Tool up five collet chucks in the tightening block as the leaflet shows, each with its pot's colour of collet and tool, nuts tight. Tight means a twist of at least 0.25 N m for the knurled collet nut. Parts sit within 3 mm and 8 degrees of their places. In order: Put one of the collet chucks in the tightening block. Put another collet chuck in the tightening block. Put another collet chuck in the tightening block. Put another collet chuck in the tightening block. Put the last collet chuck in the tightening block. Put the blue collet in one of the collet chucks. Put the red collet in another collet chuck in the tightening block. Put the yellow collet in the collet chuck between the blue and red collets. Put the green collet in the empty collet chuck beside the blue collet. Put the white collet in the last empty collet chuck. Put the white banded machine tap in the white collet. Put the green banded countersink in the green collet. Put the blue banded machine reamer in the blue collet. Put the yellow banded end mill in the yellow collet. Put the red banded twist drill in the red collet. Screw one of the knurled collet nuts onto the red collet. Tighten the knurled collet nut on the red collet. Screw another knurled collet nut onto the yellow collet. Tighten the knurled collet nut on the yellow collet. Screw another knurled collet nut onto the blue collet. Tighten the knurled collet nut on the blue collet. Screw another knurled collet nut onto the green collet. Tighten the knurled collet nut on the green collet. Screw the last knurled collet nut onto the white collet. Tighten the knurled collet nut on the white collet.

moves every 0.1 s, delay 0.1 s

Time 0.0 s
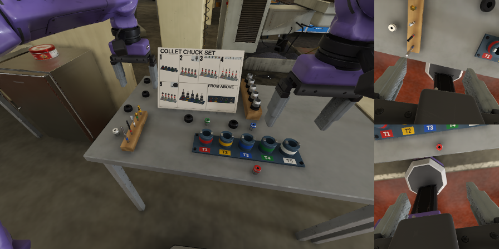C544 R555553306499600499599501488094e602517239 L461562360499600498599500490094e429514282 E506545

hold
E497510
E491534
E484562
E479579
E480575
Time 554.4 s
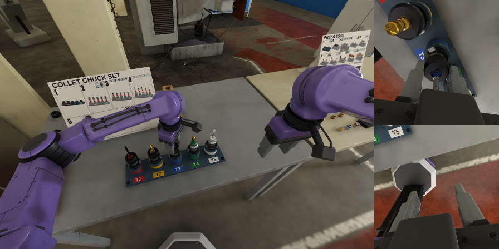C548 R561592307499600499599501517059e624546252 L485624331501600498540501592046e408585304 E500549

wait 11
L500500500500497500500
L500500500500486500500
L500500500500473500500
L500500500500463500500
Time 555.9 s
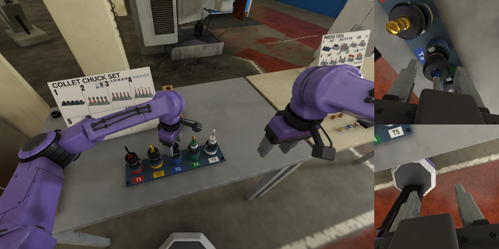C548 R561592307499600499599501517059e624546252 L485624331501600498537501593062e408584304 E500549

L500500499500459500500
L500500500500457500500
L500500500500457500500
L500500500499457500500
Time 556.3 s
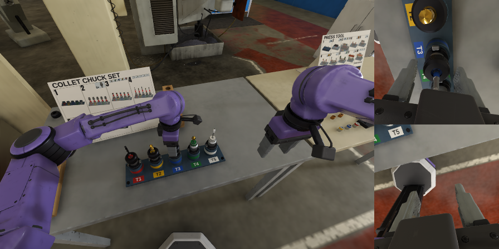C548 R561592307499600499599501517059e624546252 L485624331502600499497501600062e407579304 E500549

L500500500499457500500
L500500500499457500500
L500500500500457500500
L500500500500457500500
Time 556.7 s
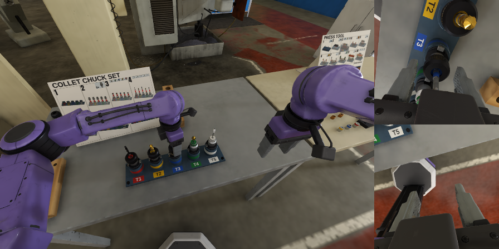C548 R561592307499600499599501517059e624546252 L485624331502600499452502588062e406574304 E500549

L500500500500457500500
L500500500500457500500
L500500500500457500500
L500500500500457500500
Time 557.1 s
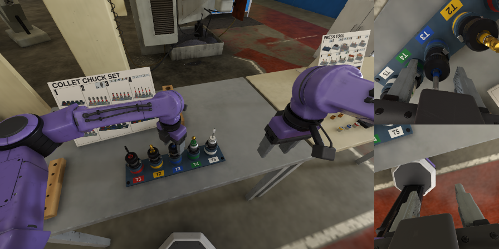C548 R561592307499600499599501517059e624546252 L485624331502600500418502557062e406568304 E500549

L500500500500457500500
L500500500500457500500
L499500500499457500500
L499500500499457500500
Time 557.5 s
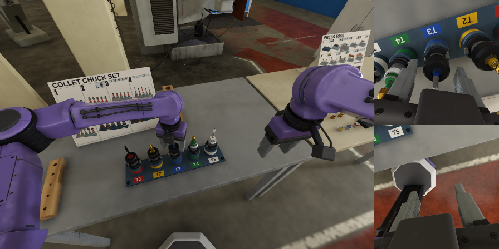C548 R561592307499600499599501517059e624546252 L486624331502600501401502514062e406562303 E500549

L499500500499457500500
L500500500500457500500
L500500500500457500500
L500500500500457500500
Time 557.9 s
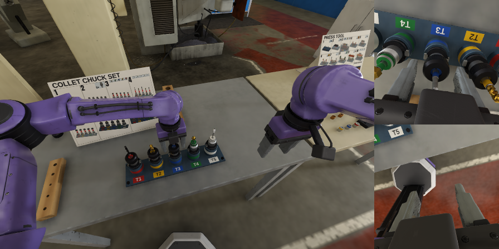C548 R561592307499600499599501517059e624546252 L486624330501600501403502474062e407557302 E500549

L500500500500456500500
L500500501499457500500
L500500501499457500500
L500500501499460500500
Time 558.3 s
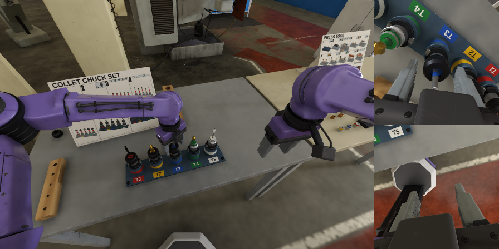C548 R561592307499600499599501517059e624546252 L486624331501600502429502429062e408551301 E500549

L500500500500471500500
L500500500500483501500
hold
hold
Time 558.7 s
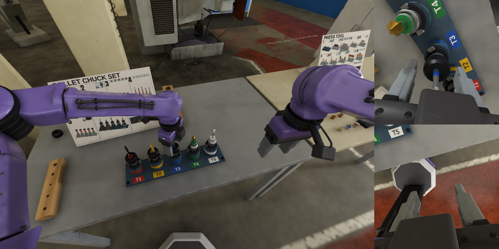C548 R561592307499600499599501517059e624546252 L486624331500600501459501409062e410546300 E500549

L500500500500500500500
hold
hold
L500500500500500500496
L501500499
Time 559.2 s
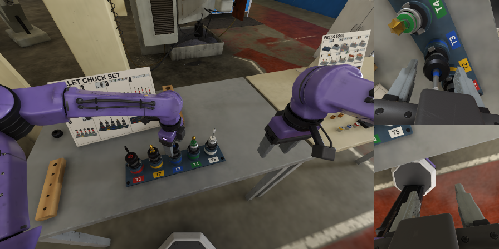C548 R561592307499600499599501517059e624546252 L486624331500600501460501408062e411546300 E500549

L500500499500500500496
L500500500500500500496
L500500501500500500496
L500500501500500500496
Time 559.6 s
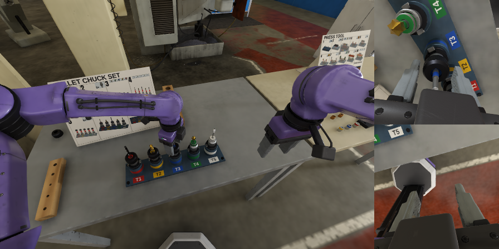C548 R561592307499600499599501517059e624546252 L486624331500600501460501408052e411546300 E500549

L500500500500500500496
L500500500500500500496
L500500500500500500496
L499500500500500500496
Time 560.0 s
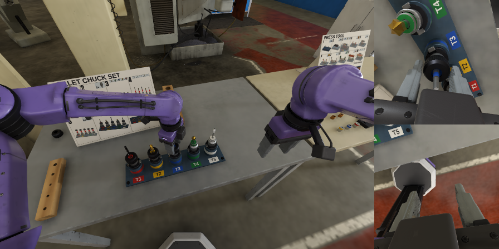C548 R561592307499600499599501517059e624546252 L487624331500600501460501408046e411546300 E500549

L499500500500500500496
L500500500500500500496
hold
L500500500500500500496
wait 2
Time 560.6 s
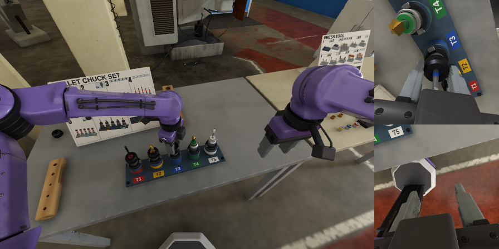C548 R561592307499600499599501517059e624546252 L486624331500600501460501408041e411546300 E500549

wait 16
L500500500500504500500
L500500500500518500500
L500500500500535500500
L500500500500547500500
L499500500501553499500
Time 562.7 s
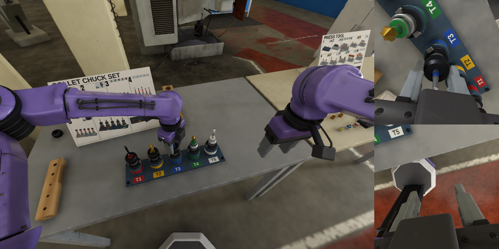C548 R561592307499600499599501517059e624546252 L486624331500600501448501415041e410547301 E500549

L499500500501555499500
L499500500501556499500
L500500500500556499500
L500500500500556500500
